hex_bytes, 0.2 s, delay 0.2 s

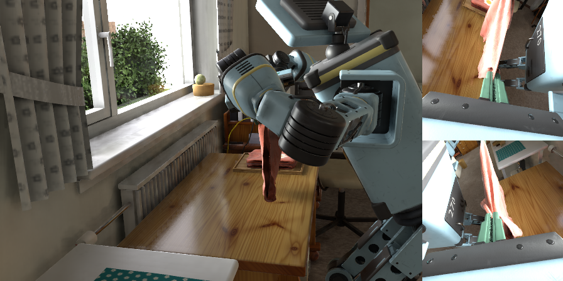R 237 240 1538, -12 52 -84, -94 20 26, 3. L 120 237 1137, 32 73 60, 94 -19 -27, 3. Base. Camera 586, -1 25 97, 100 5 0

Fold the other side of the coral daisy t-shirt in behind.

76E89E85E7CE7C67C1FAE79D75E87E8347A1848FFF800800800
